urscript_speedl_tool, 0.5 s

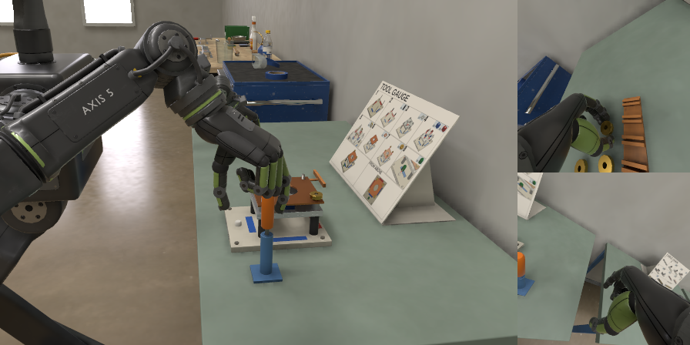R -4 269 557, 1 100 0, 99 -1 -12, 41, tips 15 9 124, 15 85 126, 7 44 74, -10 40 66, -22 39 60. L -30 501 1562, 0 100 0, -78 1 -62, 27, tips 15 -26 125, 24 -68 125, 6 -66 125, -10 -40 66, -22 -39 60. Base. Camera 517, 1 37 93, 100 -2 0

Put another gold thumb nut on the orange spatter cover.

speedl(in_tool([0.000, 0.000, 0.000, 0.00, 0.00, 0.00]), a=5) # right
rq_move(147) # right
set_thumb([0.000, 0.000, 0.000]) # right
set_index([0.000, 0.000, 0.000]) # right
set_middle([0.000, 0.000, 0.000]) # right
set_ring([0.000, 0.000, 0.000]) # right
set_little([0.000, 0.000, 0.000]) # right
speedl(in_tool([0.000, 0.000, 0.000, 0.00, 0.00, 0.00]), a=5) # left
rq_move(232) # left
set_thumb([0.000, -0.007, -0.002]) # left
set_index([-0.002, 0.003, 0.001]) # left
set_middle([0.000, 0.005, -0.001]) # left
set_ring([0.000, 0.000, 0.000]) # left
set_little([0.000, 0.000, 0.000]) # left
set_base([0.000, 0.000, 0.000])
